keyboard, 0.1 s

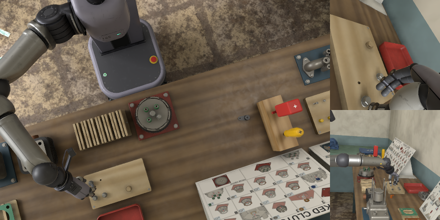R -270 1055 -142, 0 100 0, 73 0 -68, 20, tips 13 23 105, 20 55 105, 5 56 106, -8 34 55. Base. Camera 1122, 0 99 11, 100 0 0

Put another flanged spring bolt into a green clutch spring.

> f9 s1
